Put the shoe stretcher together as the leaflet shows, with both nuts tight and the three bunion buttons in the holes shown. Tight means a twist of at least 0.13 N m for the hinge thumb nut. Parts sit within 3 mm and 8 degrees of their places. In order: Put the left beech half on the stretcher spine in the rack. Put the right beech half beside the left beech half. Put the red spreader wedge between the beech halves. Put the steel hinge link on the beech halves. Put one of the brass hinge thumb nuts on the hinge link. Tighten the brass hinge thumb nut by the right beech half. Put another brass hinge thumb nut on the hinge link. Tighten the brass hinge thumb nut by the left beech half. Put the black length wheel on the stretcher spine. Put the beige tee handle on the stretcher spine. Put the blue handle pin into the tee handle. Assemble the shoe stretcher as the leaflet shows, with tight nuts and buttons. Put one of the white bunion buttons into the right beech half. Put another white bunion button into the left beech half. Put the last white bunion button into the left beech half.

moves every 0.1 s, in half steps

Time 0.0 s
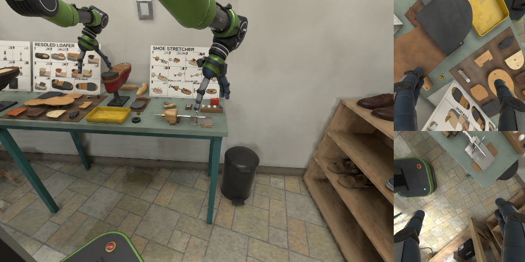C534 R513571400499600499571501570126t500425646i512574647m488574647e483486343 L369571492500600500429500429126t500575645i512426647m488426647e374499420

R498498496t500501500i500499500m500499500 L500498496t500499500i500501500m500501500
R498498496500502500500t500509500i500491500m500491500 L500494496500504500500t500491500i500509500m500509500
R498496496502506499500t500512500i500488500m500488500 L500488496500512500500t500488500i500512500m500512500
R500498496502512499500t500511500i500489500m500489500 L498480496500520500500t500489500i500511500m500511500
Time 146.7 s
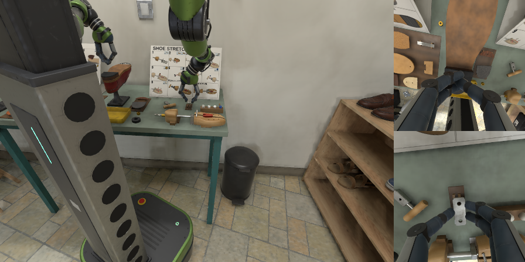C534 R491604477499600501600501495017t500483645i512518646m488517647e494511400 L390561489500600500600500504000t500500642i512500645m488498645e396517406

R520464453
R522470448
R525478444
R525482444
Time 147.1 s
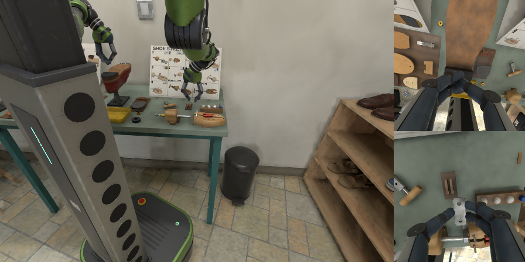C534 R495599468499600501600501495017t500483645i512518646m488517647e493515389 L390561489500600500600500504000t500500642i512500645m488498645e396517406

R521488442
R519492441
R515496438500500500500
R513498437
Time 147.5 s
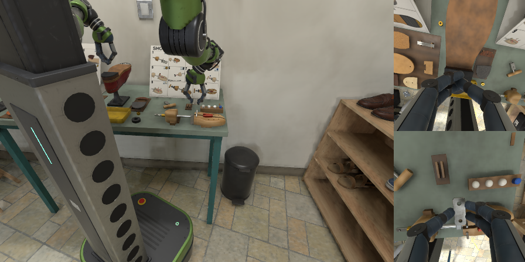C534 R498598457499600501600501495017t500483645i512518646m488517647e491517379 L390561489500600500600500504000t500500642i512500645m488498645e396517406

R510498436
R508500437
R506502442
R504508447
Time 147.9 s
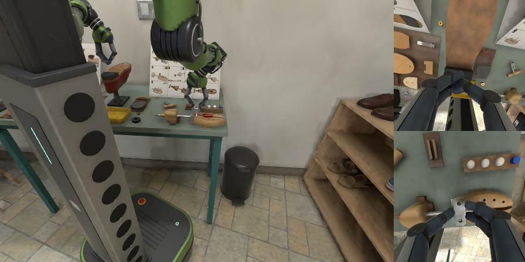C534 R500598447499600501600501495017t500483645i512518646m488517647e488518369 L390561489500600500600500504000t500500642i512500645m488498645e396517406

R500510458
R501510469
R499506483
R499502489
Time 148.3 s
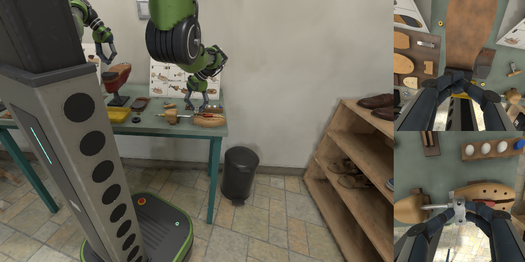C534 R500600442499600501600501495017t500483645i512518646m488517647e487518364 L390561489500600500600500504000t500500642i512500645m488498645e396517406

hold
hold
hold
Rt500509497m500490496
R499502498
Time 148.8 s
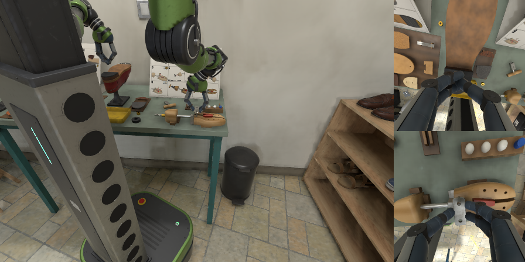C534 R500600441499600501600501495017t500483645i512518646m488517646e487518364 L390561489500600500600500504000t500500642i512500645m488498645e396517406

R499504498
R499506498
R501506497
R501506497
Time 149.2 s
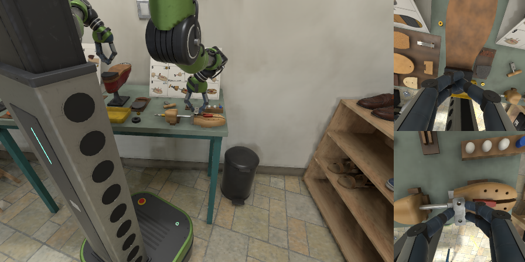C534 R500601441499600501600501495017t500483645i512518646m488517646e487518364 L390561489500600500600500504000t500500642i512500645m488498645e396517406

R501506497
R500506500
R500506500
R500506500
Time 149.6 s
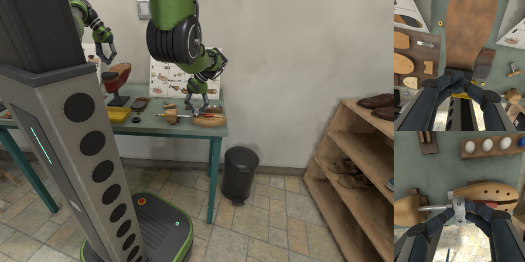C534 R500603442499600501600501495017t500483645i512518646m488517646e487518365 L390561489500600500600500504000t500500642i512500645m488498645e396517406

R499506498
R499506498
R499504498
R499504498
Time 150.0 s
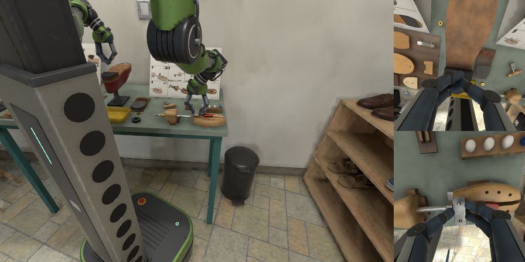C534 R500604442499600501600501495017t500483645i512518646m488517646e487518365 L390561489500600500600500504000t500500642i512500645m488498645e396517406

hold
R499502498
hold
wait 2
Rt500505499i500496499m500495499
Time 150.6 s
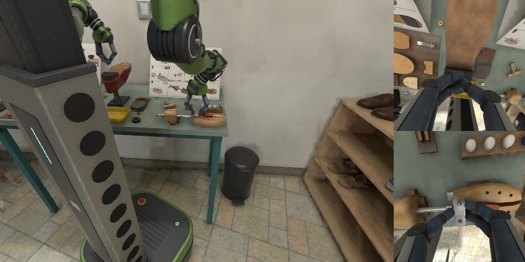C534 R500604442499600501600501495017t500483645i512518646m488517646e487518366 L390561489500600500600500504000t500500642i512500645m488498645e396517406

Rt500499500i500499500m500499500
Rt500499500i500502500m500502500
Rt500497500i500503500m500503500
hold
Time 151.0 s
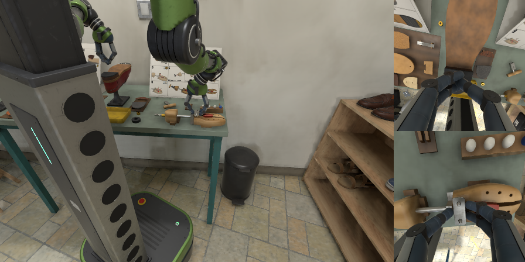C534 R500604442499600501600501495022t500480645i512520646m488519647e487518366 L390561489500600500600500504000t500500642i512500645m488498645e396517406

hold
Rt500498500m500501500
Rm500501500
R499492498m500501500
R499478498t500499500m500501500
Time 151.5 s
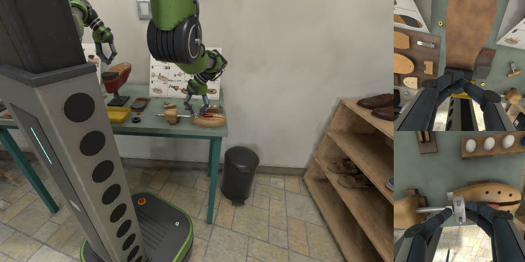C534 R500604442499600501600501495026t500478645i512521646m488521647e487518366 L390561489500600500600500504000t500500642i512500645m488498645e396517406

R491466500500502500500i500501500
R478458506500508500500
R459464510500514500500
R440474517500518500500
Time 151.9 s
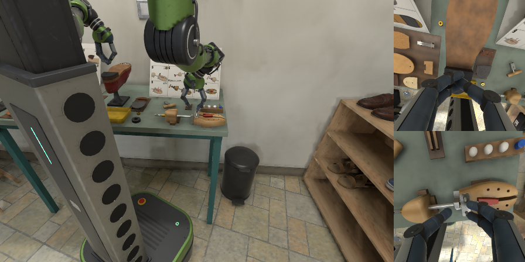C534 R495597443499600501599501489027t500478645i512522646m488521647e486518363 L390561489500600500600500504000t500500642i512500645m488498645e396517406

R424486522501520502500
R415494526501524502500
R411498526501526502500
R410498524501526502500
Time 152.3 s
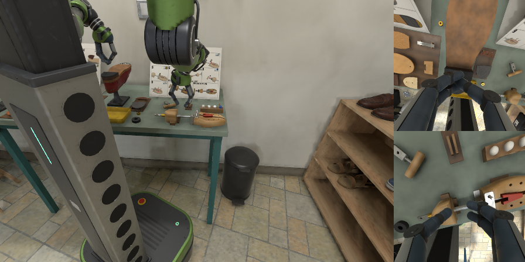C534 R480596448499600501597501475027t500478645i512522646m488521647e486518361 L390561489500600500600500504000t500500642i512500645m488498645e396517406

R409498522501526502500
R410500520501526502500
R411500517503526501500
R411500513503526501500
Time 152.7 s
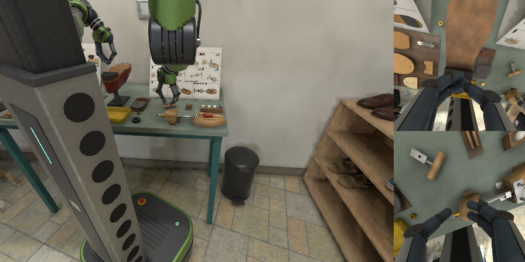C534 R464596452500600501591501460027t500478645i512522646m488521647e487518361 L390561489500600500600500504000t500500642i512500645m488498645e396517406

R412502510501526502500
R412506510501526502500
R412508510501526502500
R412510510502526499500
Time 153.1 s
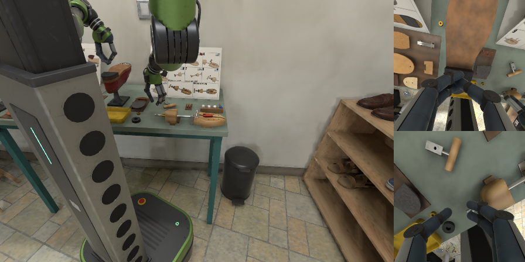C534 R448597455500600501584501445027t500478645i512522646m488521647e487518364 L390561489500600500600500504000t500500642i512500645m488498645e396517406

R413514507500524500500
R414520505501524502500
R418524505501522502500
R427532503501520502500
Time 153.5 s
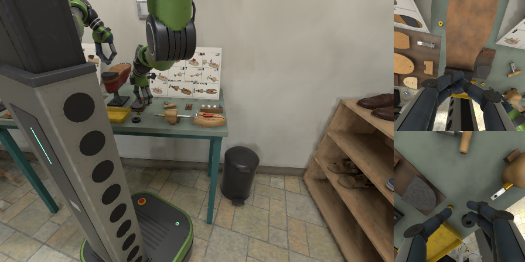C534 R433601456500600501575500434027t500478645i512522646m488521647e484518370 L390561489500600500600500504000t500500642i512500645m488498645e396517406

R442534503503516501500
R459536501
R478528499
hold
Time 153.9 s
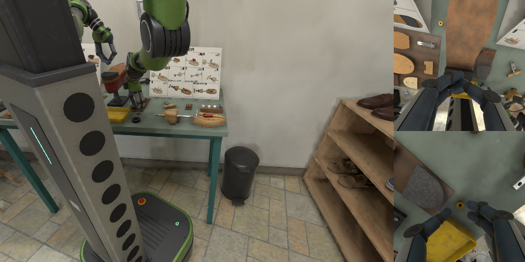C534 R426607457500600501571501430027t500478645i512522646m488521647e480518375 L390561489500600500600500504000t500500642i512500645m488498645e396517406

hold
hold
R501500497t500503500i500497500m500497500
R499504498t500502499i500499500m500498499
R500508500t500506498i500496499m500495498
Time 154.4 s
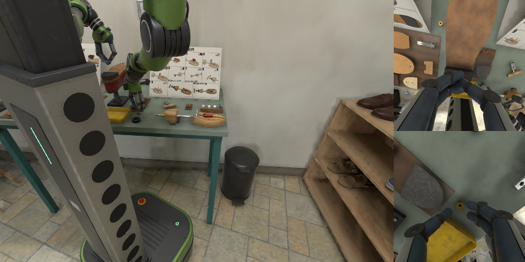C534 R426608457500600502571501430024t500479645i512520646m488520647e480517375 L390561489500600500600500504000t500500642i512500645m488498645e396517406

R500510500t500501500i500501500m500499500
R500512500498500501500t500504499i500497499m500497499
R499512498t500499501i500499501m500500501
R499512498t500501500i500499500m500499500
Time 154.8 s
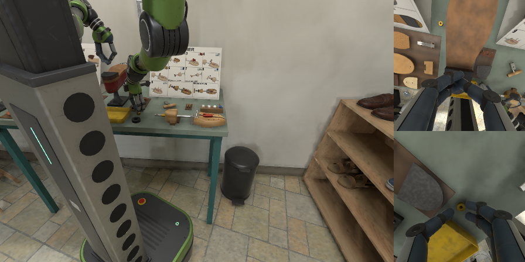C534 R426610457499600501571501430019t500482644i512519646m488517646e479517377 L390561489500600500600500504000t500500642i512500645m488498645e396517406

R501512497t500498501i500500501m500501501
R501512497t500502500i500499500m500499500
R501512497t500499501i500501501m500501501
R501510497i500499500
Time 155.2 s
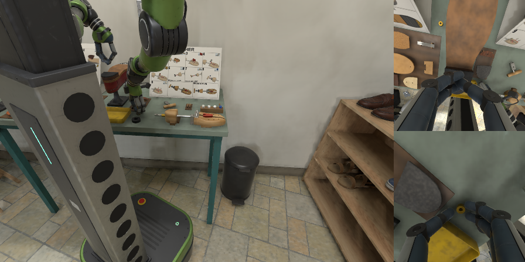C534 R426613457499600501571501430019t500482645i512518646m488517646e478517378 L390561489500600500600500504000t500500642i512500645m488498645e396517406

R500506500
R501506497i500499500
R499504498
R501504497
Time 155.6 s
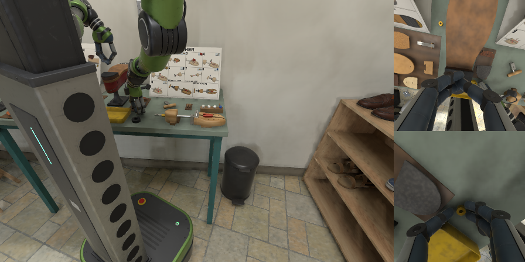C534 R426614457499600501571501430020t500481646i512518647m488519647e478517379 L390561489500600500600500504000t500500642i512500645m488498645e396517406

R501498497
hold
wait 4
R499500498t500505500i500495500m500494500
R499502498
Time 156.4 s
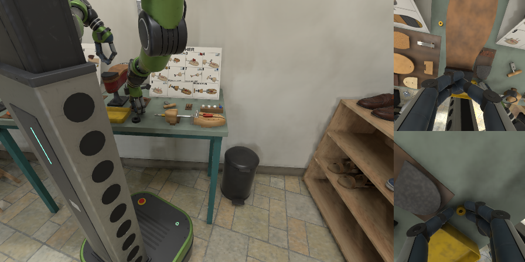C534 R426614457499600501571501430019t500482646i512517647m488518647e478517379 L390561489500600500600500504000t500500642i512500645m488498645e396517406

Rt500505500i500495500m500494500
R501502497t500506500i500495500m500494500
Rt500501500i500495500m500494500
Rt500502499i500499499m500498499
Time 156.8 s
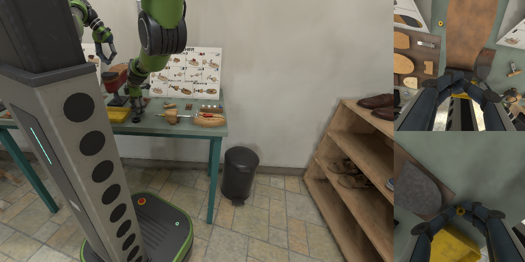C534 R426614457499600501571501430010t500486646i512512647m488512648e478517379 L390561489500600500600500504000t500500642i512500645m488498645e396517406

Rt500505497i500497498m500496497
Rt500509496i500495497m500494497
Rt500510496
Ri500494498m500493498
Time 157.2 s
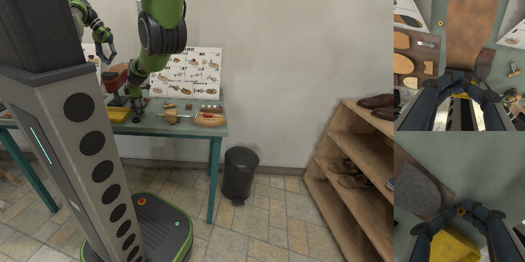C534 R426614457499600501571501430008t500487645i512512646m488512646e478517379 L390561489500600500600500504000t500500642i512500645m488498645e396517406

Rt500508497
hold
hold
R501496497
R501490497
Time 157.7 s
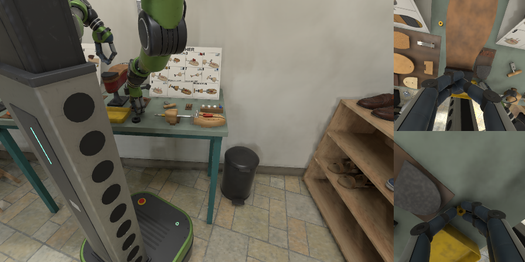C534 R426614457499600501571501430008t500487645i512512646m488512647e478517379 L390561489500600500600500504000t500500642i512500645m488498645e396517406

R501482497
R502472499
R508458498500498500500
R518442496500494500500
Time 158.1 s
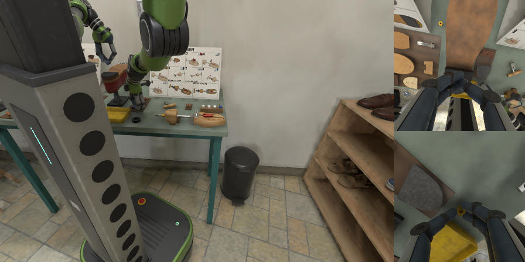C534 R427608457499600501571501430008t500487645i512512646m488512647e479517376 L390561489500600500600500504000t500500642i512500645m488498645e396517406

R535438490500486500500
R551442487502480499500
R568456484502474499500
R576468483500468500500
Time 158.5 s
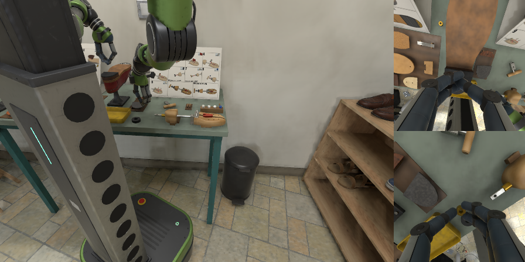C534 R436599455499600502580501440008t500487645i512512646m488512647e484518369 L390561489500600500600500504000t500500642i512500645m488498645e396517406

R577478482500464500500
R576482483500462500500
R574486483499462498500
R575490481499462498500
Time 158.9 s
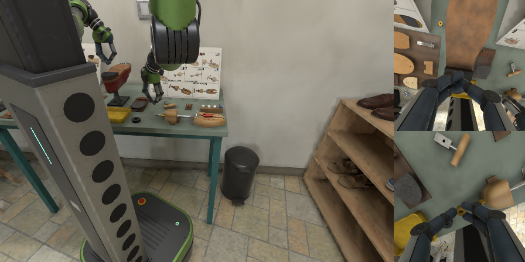C534 R450596452499600501592501460008t500487645i512512646m488512647e487518363 L390561489500600500600500504000t500500642i512500645m488498645e396517406

R577494480499462498500
R579496476500460500500
R581498476500460500500
R580500474499462498500
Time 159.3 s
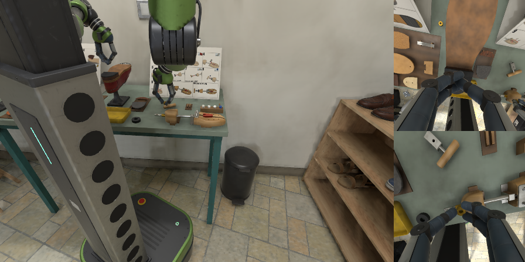C534 R464595448498600501599502483008t500487645i512512646m488512647e487518361 L390561489500600500600500504000t500500642i512500645m488498645e396517406

R580500474499462498500
R581502471499462498500
R582500468499462498500
R582500468499462498500
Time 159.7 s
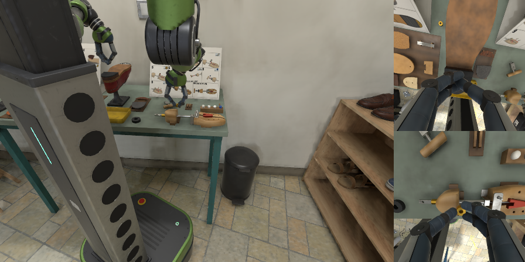C534 R479595443498600501600502507008t500488645i512512646m488512647e486518360 L390561489500600500600500504000t500500642i512500645m488498645e396517406

R583498470499462498500
R584498472499462498500
R580504472499464498500
R570510474498468496500
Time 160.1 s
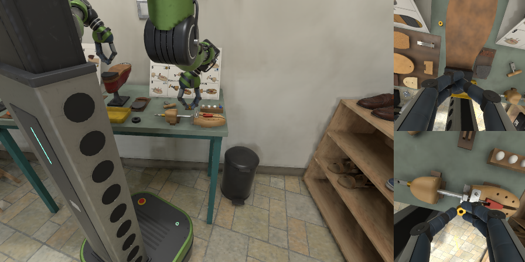C534 R493596437498600501595502530007t500488645i512512646m488512647e486518362 L390561489500600500600500504000t500500642i512500645m488498645e396517406

R553518482498478496500
R535522490499486498500
R517518494499494498500t500506498m500492497
R505508497
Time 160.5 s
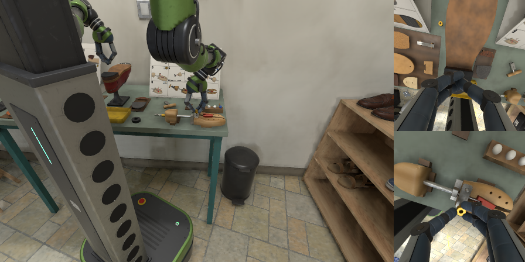C534 R499599436498600500593502538007t500487645i512512646m488512647e487518365 L390561489500600500600500504000t500500642i512500645m488498645e396517406

hold
hold
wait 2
R500500500
R498502501
